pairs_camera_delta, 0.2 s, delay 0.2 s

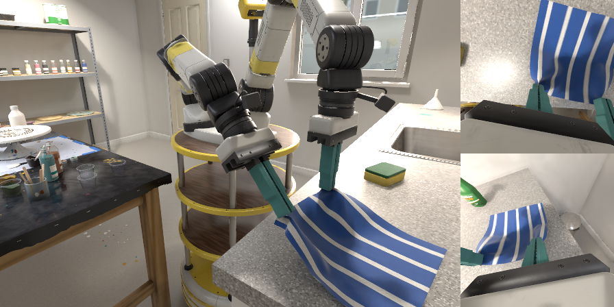R 91 93 458, 47 85 -24, -73 23 -64, 2. L 202 61 560, 1 94 33, -73 23 -64, 2. Camera 1224, -1 -94 -33

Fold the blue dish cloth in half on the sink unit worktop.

R: position x=-14 y=-83 z=-1 rotation rx=+0.1 ry=-0.1 rz=+0.0 grip=-2 | L: position x=-15 y=-82 z=-1 grip=-2
